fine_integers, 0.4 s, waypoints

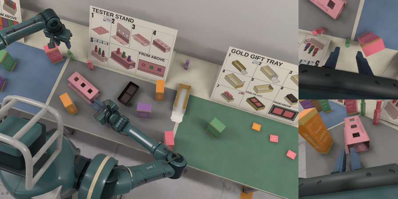R 384 16 41, 32 85 -42, 94 -35 1, 13. L 568 239 163, 0 0 -100, -4 100 0, 44. Base. Camera 10 -414 1445, 33 13 -94, 36 -93 0
38418,1638,4079,-18225,-12815,-11799,1297,56777,23887,16267,638,-31399,51,4397,0,0,0

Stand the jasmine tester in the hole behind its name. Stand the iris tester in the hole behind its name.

38585,652,8493,-18456,-12621,-11871,1297,56763,23890,16293,627,-31395,64,4397,-4,-18,0
